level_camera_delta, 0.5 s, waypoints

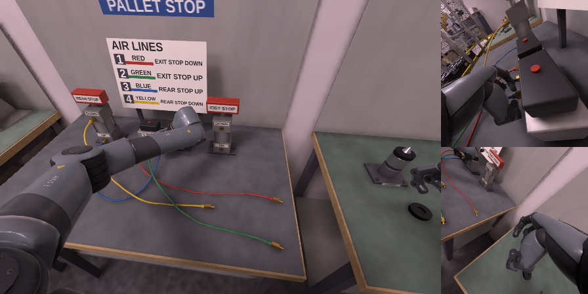R 428 347 206, 0 100 0, -21 0 98, 15, tips 17 24 108, 26 68 109, 6 44 75, -13 40 67. L -241 576 585, -11 98 15, 99 9 14, 9, tips 17 -29 107, 26 -65 109, 6 -44 66, -13 -42 59. Base. Head 14 44. Camera 616, 0 69 72, 100 0 0

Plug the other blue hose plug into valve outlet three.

R500500500500500500501t500500500i500500500m500500500r500500500 L500500500500500500494t500496501i500506500m500500509r500502508 B500500500 E499500
